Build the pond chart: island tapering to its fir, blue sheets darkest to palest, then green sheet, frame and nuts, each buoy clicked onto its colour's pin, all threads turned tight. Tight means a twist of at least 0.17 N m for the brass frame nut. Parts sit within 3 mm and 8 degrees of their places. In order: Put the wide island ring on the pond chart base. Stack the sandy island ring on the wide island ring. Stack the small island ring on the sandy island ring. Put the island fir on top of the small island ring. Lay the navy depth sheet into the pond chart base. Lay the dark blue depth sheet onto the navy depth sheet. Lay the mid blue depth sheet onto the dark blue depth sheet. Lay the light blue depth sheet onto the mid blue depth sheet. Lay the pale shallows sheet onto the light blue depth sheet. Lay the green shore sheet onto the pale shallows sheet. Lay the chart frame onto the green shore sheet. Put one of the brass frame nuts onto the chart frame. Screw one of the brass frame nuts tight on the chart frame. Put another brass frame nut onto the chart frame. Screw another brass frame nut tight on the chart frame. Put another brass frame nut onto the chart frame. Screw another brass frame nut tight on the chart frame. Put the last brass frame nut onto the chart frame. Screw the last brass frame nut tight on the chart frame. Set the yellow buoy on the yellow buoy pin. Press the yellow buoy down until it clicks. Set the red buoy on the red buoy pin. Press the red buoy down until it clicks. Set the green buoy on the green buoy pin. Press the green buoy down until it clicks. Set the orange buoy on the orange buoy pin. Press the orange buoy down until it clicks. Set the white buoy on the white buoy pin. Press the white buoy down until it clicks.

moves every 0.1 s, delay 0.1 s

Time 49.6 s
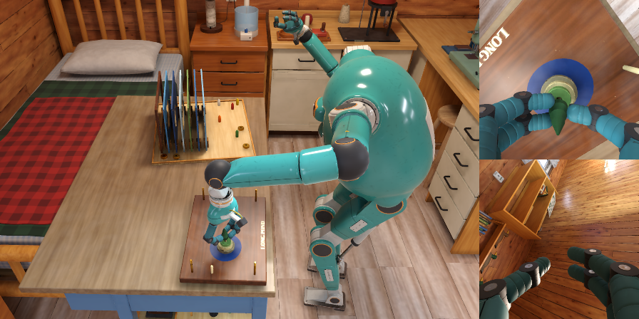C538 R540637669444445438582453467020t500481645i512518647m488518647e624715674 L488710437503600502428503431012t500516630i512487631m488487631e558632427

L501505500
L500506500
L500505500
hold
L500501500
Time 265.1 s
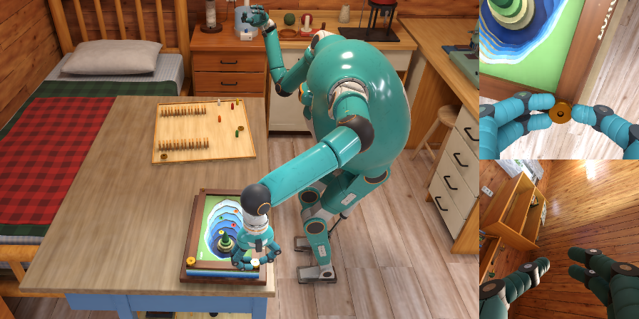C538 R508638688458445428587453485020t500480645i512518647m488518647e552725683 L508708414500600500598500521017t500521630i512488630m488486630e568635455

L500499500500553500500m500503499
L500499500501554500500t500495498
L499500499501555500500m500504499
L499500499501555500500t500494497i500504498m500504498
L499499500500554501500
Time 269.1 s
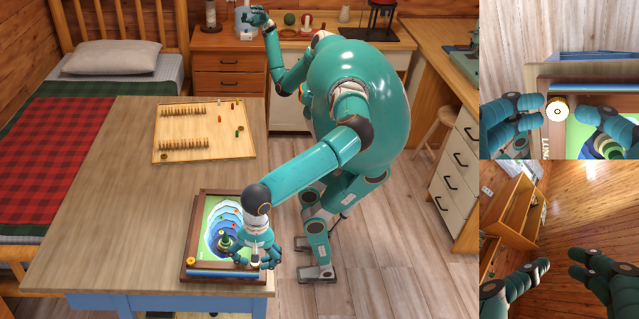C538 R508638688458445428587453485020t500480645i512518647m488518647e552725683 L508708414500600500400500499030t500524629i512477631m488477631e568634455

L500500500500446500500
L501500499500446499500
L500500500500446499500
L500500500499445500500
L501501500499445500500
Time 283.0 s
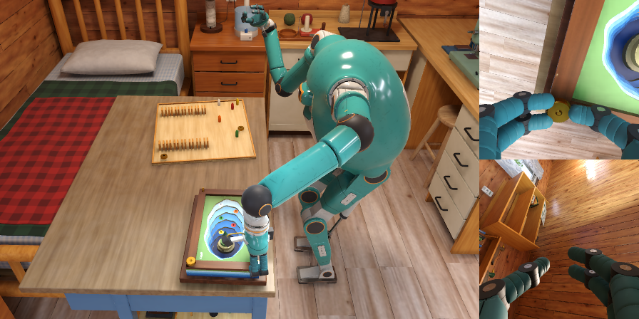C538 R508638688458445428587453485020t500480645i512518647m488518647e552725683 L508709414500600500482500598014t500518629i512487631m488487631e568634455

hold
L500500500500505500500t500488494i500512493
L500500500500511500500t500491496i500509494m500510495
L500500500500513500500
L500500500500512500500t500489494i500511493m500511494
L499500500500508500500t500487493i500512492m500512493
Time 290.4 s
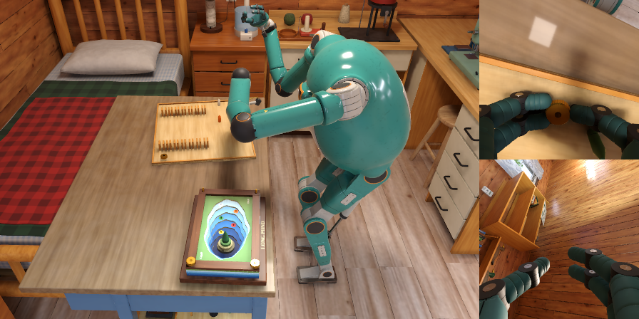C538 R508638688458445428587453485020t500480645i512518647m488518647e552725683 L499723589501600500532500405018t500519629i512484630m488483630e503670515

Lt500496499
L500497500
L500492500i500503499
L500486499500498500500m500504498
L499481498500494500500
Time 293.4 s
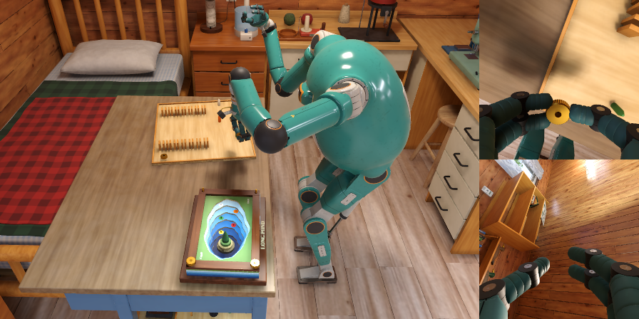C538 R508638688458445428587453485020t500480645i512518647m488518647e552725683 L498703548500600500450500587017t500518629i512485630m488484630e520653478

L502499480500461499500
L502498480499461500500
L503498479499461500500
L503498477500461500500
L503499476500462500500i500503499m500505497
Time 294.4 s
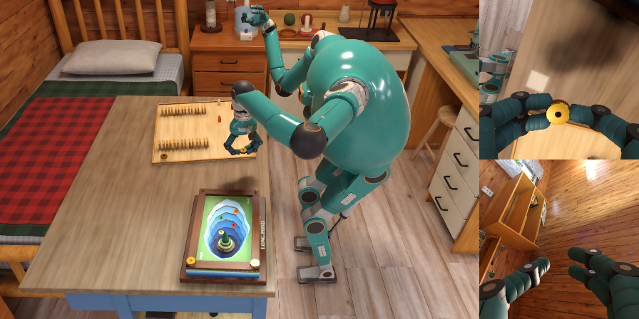C538 R508638688458445428587453485020t500480645i512518647m488518647e552725683 L501702522501600501409501459017t500518629i512485630m488484630e542645461

L505499465499461500500
L504500464499462500500
L505501463499461500500
L505501463500462500500
L506501462500462500500
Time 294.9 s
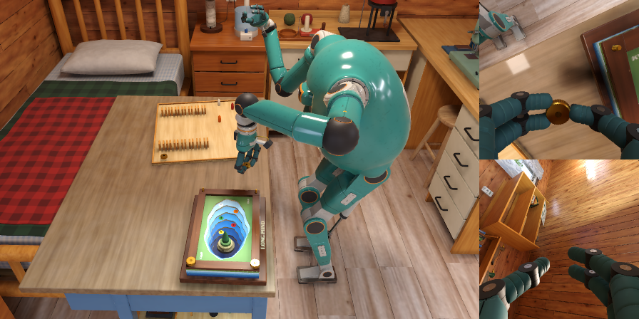C538 R508638688458445428587453485020t500480645i512518647m488518647e552725683 L504702502500600500460500408017t500518629i512485630m488484630e560637456

L506501462499462500500
L506502463499463500500
L505502468500468500500
L503501476500477500500
L501500485499487500500
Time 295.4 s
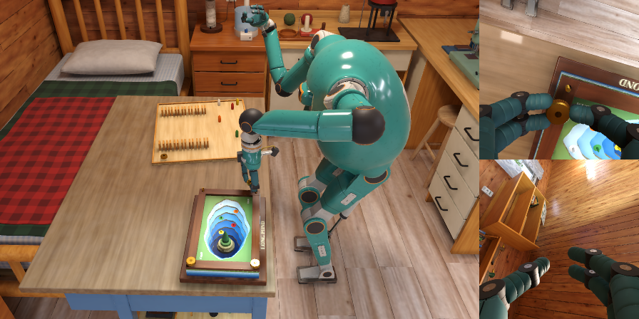C538 R508638688458445428587453485020t500480645i512518647m488518647e552725683 L507703483500600501525501403017t500518629i512485630m488484630e574629456

L501500493499494500500
hold
hold
hold
L501500501
L503501502
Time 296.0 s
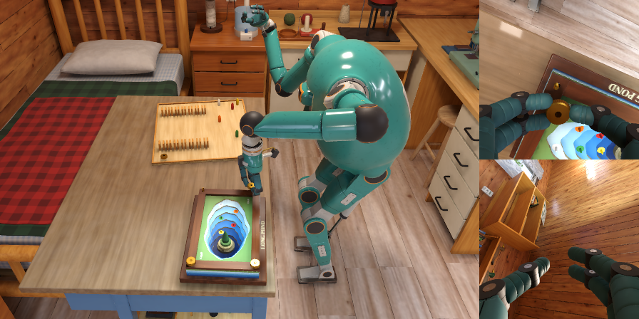C538 R508638688458445428587453485020t500480645i512518647m488518647e552725683 L507703481500600500533500406017t500518629i512485630m488484630e576627456

L504502503
L505503503
L505503502
L504502502
L504502502
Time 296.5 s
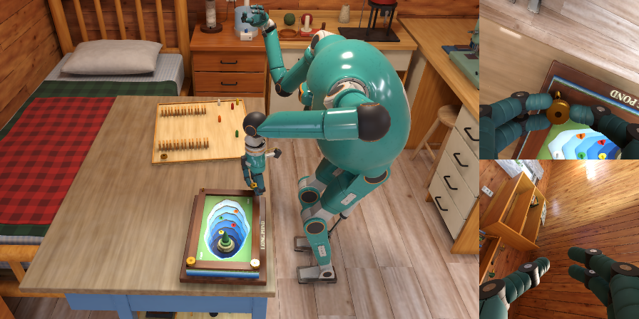C538 R508638688458445428587453485020t500480645i512518647m488518647e552725683 L510704482500600500533500406017t500518629i512485630m488484630e577627456

L504503502
L503504502501500500500
L502505501
L502505501
L501505501
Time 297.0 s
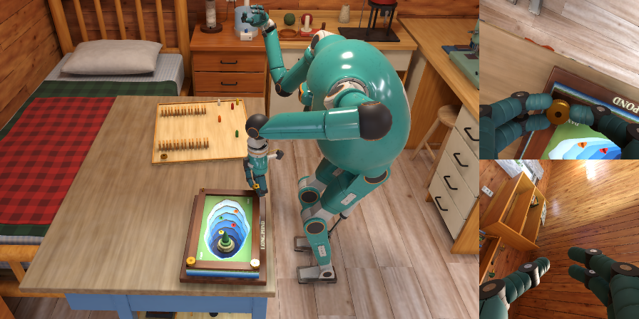C538 R508638688458445428587453485020t500480645i512518647m488518647e552725683 L511706483500600501533501406017t500518629i512485630m488484630e578626457

L500506500
L500507500
L500505500
L501503501
L501501501
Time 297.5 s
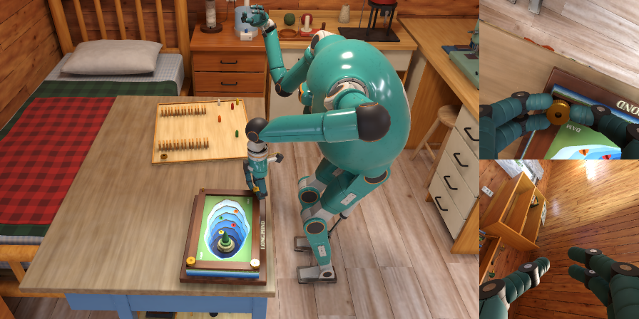C538 R508638688458445428587453485020t500480645i512518647m488518647e552725683 L511709483500600501533501406016t500518629i512485630m488484630e577627456

L500500500t500496499i500503498
hold
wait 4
L501500501500522500500
L501500501500545500500
L501500501501553500500
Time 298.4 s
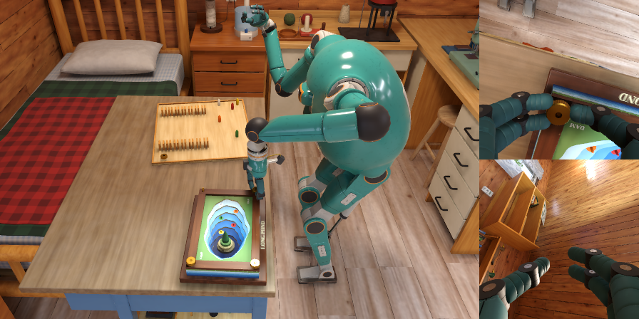C538 R508638688458445428587453485020t500480645i512518647m488518647e552725683 L511709483500600500511500401017t500518630i512486630m488484630e577627456

L501500501501554500500
L501500501501554500500
L501500501500554500500
L501500501501554500500
L501500501501555500500
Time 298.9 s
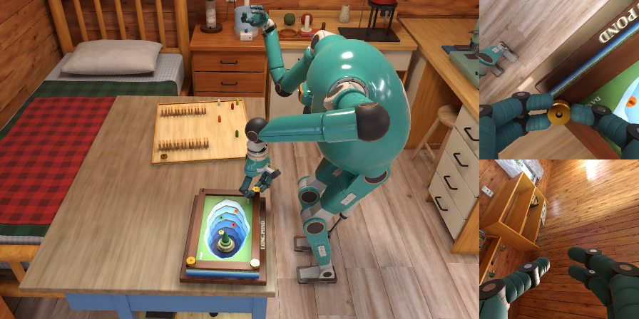C538 R508638688458445428587453485020t500480645i512518647m488518647e552725683 L511709483500600500422500437017t500519630i512486630m488485630e577627456

L501500501501555500500
L502500501501555500500e501503499
L502500501501554500500
L502500501500554500500
L502500501500554500500
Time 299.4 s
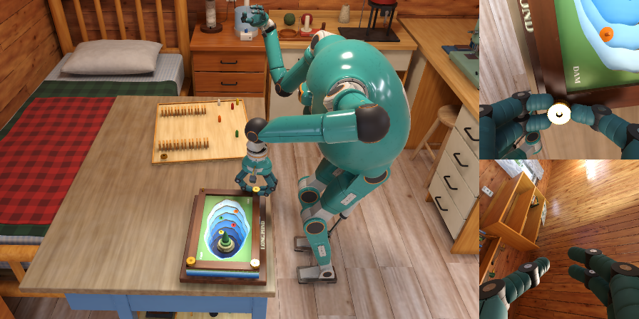C538 R508638688458445428587453485020t500480645i512518647m488518647e552725683 L511709483500600501405500533017t500519630i512486630m488485630e577627456

L502500501501555500500
L502500501501554500500
L502500501501553500500t500494498i500502500
L502500501500554500500
L502500500500555500500
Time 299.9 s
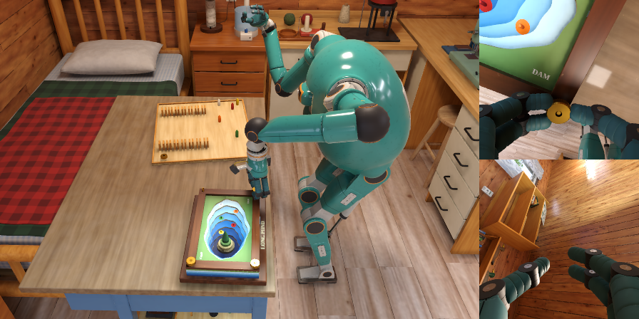C538 R508638688458445428587453485020t500480645i512518647m488518647e552725683 L511709483500600501477499597016t500518630i512486630m488485630e577627456

L502500500501555500500e501502499
L502500500501554500500
L502500500500554500500
L502500499500555500500
L501500499501555500500
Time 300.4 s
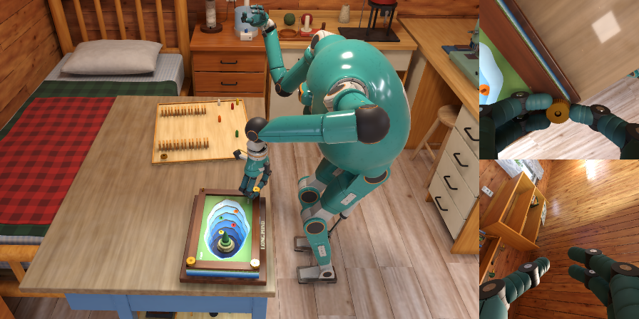C538 R508638688458445428587453485020t500480645i512518647m488518647e552725683 L511709483500600500570500571016t500518630i512485631m488484630e577628456

L501500499501554500500t500497498m500504499
L501500500501554500500t500499500i500501500m500501500
L501500500500546500500t500501500i500499500m500499500
L501500500500509500500t500502500i500498500m500498500e502504498
L501500500500468500500t500504500i500497500m500497500
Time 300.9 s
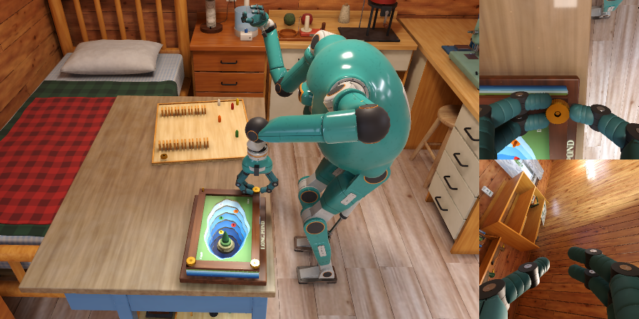C538 R508638688458445428587453485020t500480645i512518647m488518647e552725683 L512709483501600500600499491019t500519630i512484631m488483631e577628456

L500499500499450500500t500505500i500496500m500496500
L500499499499446500500i500493499m500495499
L500499500499445500500i500493500m500497500
L500499500500445500500t500501499i500497500
L500500500500446500500
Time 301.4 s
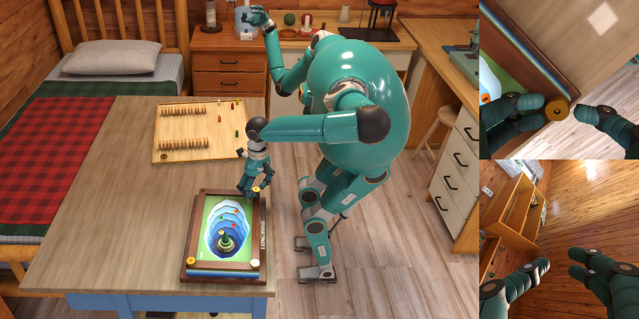C538 R508638688458445428587453485020t500480645i512518647m488518647e552725683 L512709483501600500566499575030t500524630i512476631m488477630e577628456

L499500500499446500500
L499500500499446500500
L499499500499445500500
L500500500499445500500
L500500500499445500500
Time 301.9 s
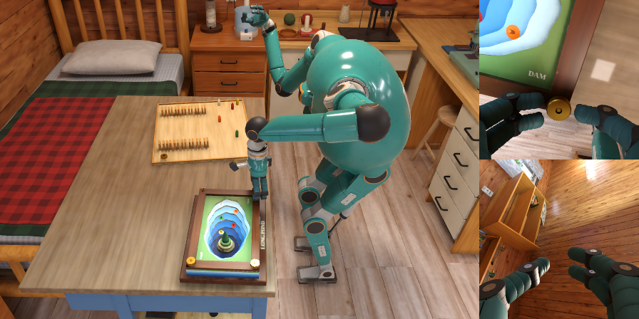C538 R508638688458445428587453485020t500480645i512518647m488518647e552725683 L511708483501600500471500596030t500524629i512477631m488477631e577627456

L500500500499446500500
L500499500500446500500e501502499
L500500500500446500500
L500500500499446500500
L500500500499446500500
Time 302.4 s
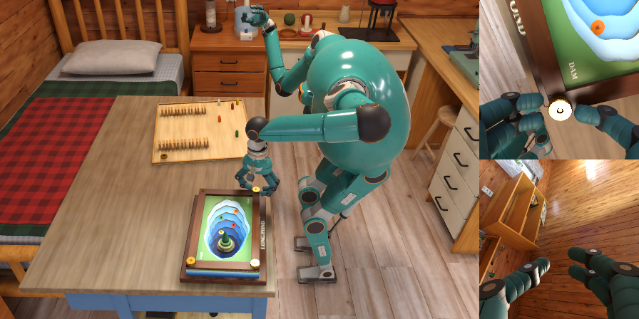C538 R508638688458445428587453485020t500480645i512518647m488518647e552725683 L511708483500600501403500525030t500524629i512477631m488477631e577627456

L500499500499446500500
L500500500500445500500
L500500500500445500500
L500500500499446499500
L500501500499446499500t500499500
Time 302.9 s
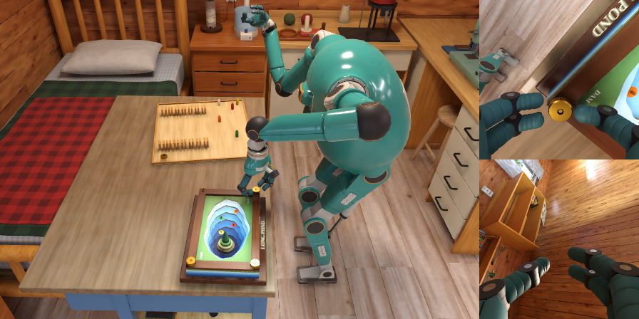C538 R508638688458445428587453485020t500480645i512518647m488518647e552725683 L511708483500600500428500431030t500524629i512477631m488477631e577626457

L500501500500446500500t500497499i500502499m500502499e501503499
L500501500500445500500t500499500i500502500m500502500
L500500500499445500500t500498500
L500500500499446500500t500498501i500503501m500503501
L500500500499446500500t500496500i500505500m500505500
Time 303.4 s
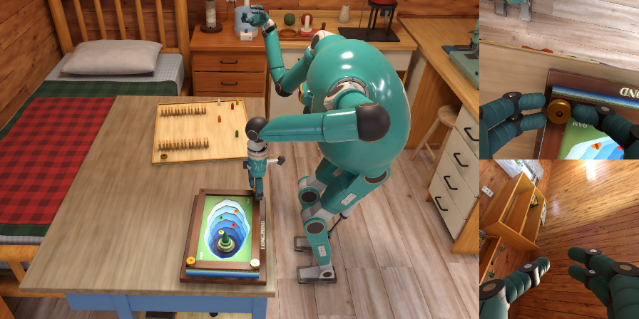C538 R508638688458445428587453485020t500480645i512518647m488518647e552725683 L511709483500600500521500402026t500522629i512478630m488479630e577627456

L500500500500449500500i500505500m500505500
L500500500500468500500t500502500i500505500m500505500
Li500505500m500505500
Li500505500m500500499
L500500500500500500500i500505500
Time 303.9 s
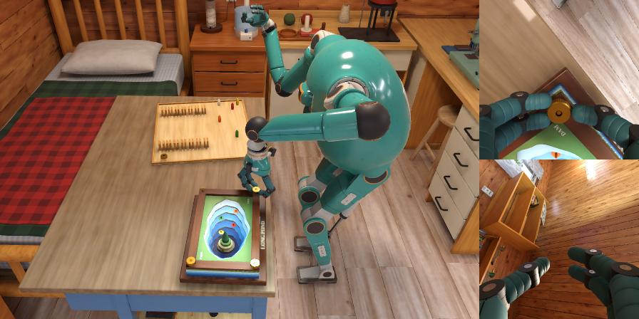C538 R508638688458445428587453485020t500480645i512518647m488518647e552725683 L511709483500600500572500431020t500522630i512485631m488484631e577626457

Lt500497499i500501499m500502499
Lt500495498i500502498m500504499
Lt500493497i500503497m500506498
L500500500500504500500t500497499i500502499m500504499
L500500500500523500500i500502499
L501500500501543500500
L501500500501552500500
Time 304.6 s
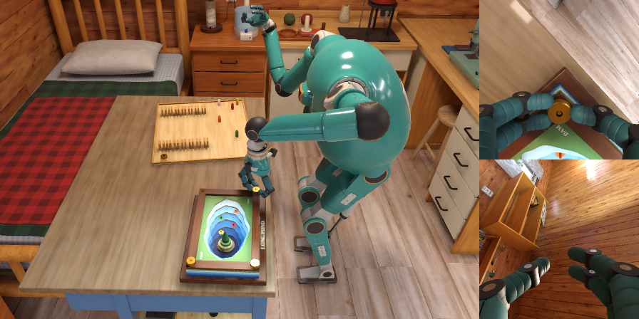C538 R508638688458445428587453485020t500480645i512518647m488518647e552725683 L511709483500600500561500421017t500520629i512486630m488485631e576626457

L500500500501554500500t500497499
L500500500500554500500m500504498
L500500500500555500500t500496498i500503498
L500500500501555500500m500505498e501504498
L500500501501555500500t500494498i500504499m500506498
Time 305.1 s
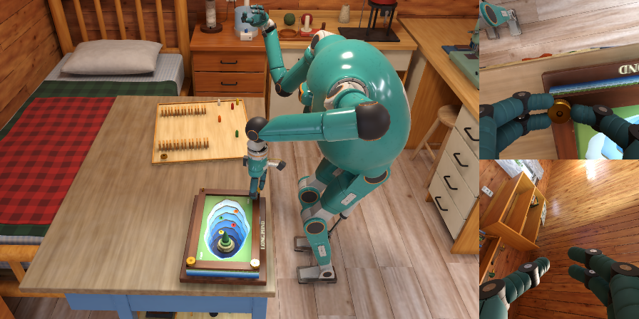C538 R508638688458445428587453485020t500480645i512518647m488518647e552725683 L511709483501600500467500406017t500520629i512487630m488485630e577626457

L500500501501555501500
L500500501501555500500
L500500501500555500500
L500500501500554500500
L500500501501554500500
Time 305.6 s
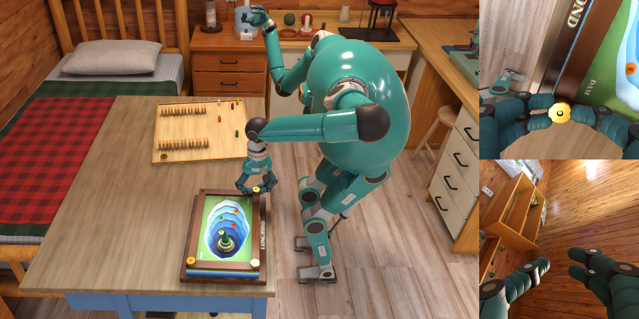C538 R508638688458445428587453485020t500480645i512518647m488518647e552725683 L511709483500600500402501480016t500520629i512487631m488486631e577627456

L500500502501555500500
L501500502501555500500
L501500502501555500500
L501500502501554500500e502503498
L501500502501554501500
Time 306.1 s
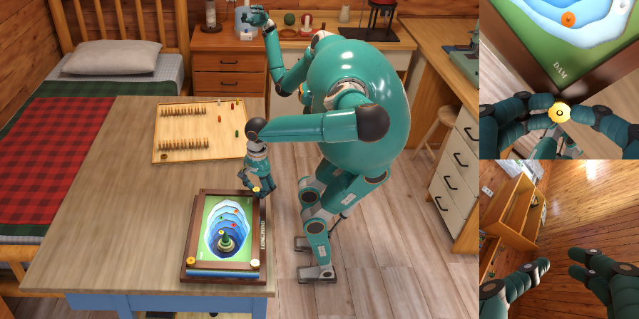C538 R508638688458445428587453485020t500480645i512518647m488518647e552725683 L511709483501600500432500573016t500519629i512487631m488486631e577627456

L501500502500554501500
L502500501500555500500
L502500501500555500500
L502500501501555500500
L502500501501554500500
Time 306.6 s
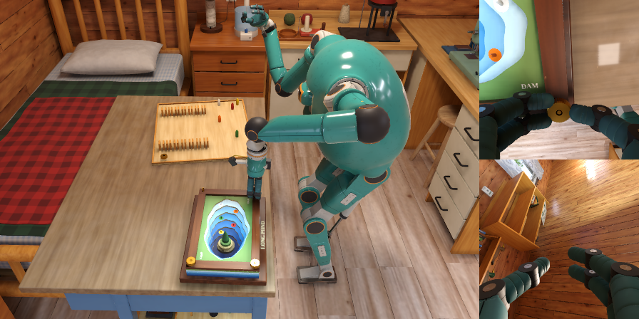C538 R508638688458445428587453485020t500480645i512518647m488518647e552725683 L511709483500600500527500596016t500519629i512487631m488486631e577628456

L502500501500554500500
L501500500500555500500
L501500500501554500500t500497498i500503498m500505497
L501500500501554500500t500499499i500501499m500502499e501503499
L501500500500547500500t500501500i500499500m500499500
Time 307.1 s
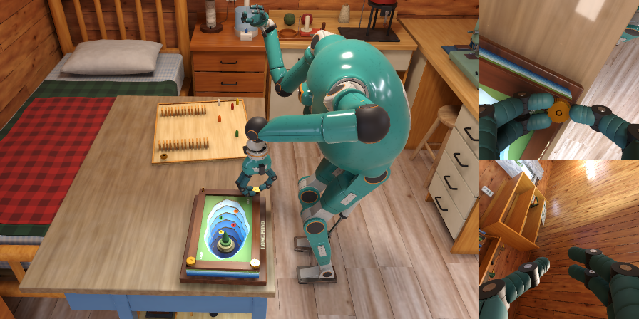C538 R508638688458445428587453485020t500480645i512518647m488518647e552725683 L511709483500600501596500528016t500519629i512486631m488485631e577628456

L501499500500510500500t500502500i500498500m500498500
L501499500500469500500t500503500i500497500m500497500
L500499500499449500500t500504500i500496500m500496500
L500499500499445500500t500504500i500491499m500493499
L500500500500445500500t500502500m500495499
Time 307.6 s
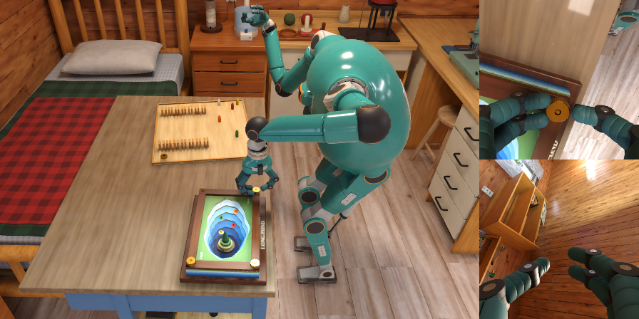C538 R508638688458445428587453485020t500480645i512518647m488518647e552725683 L511708483500600500595500532023t500522629i512483631m488481631e577628456

L500500500500445500500i500496499
L500500500499445500500
L500500500499446500500i500501500e500502499
L500500500500446500500
L500500500500446500500
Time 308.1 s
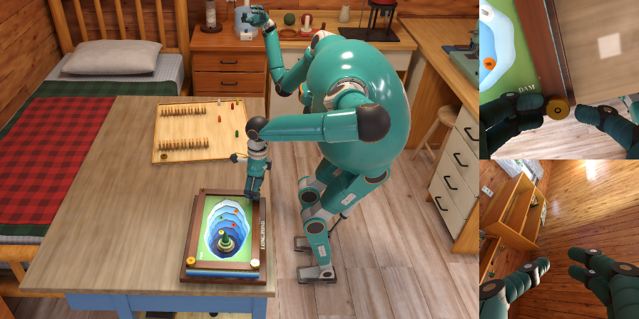C538 R508638688458445428587453485020t500480645i512518647m488518647e552725683 L511708483500600500522500598031t500524629i512477630m488477630e577628456

L500500499499445499500
L499500500499445500500
L500500500499446500500
L500500500499445500500
L500500500500445500500
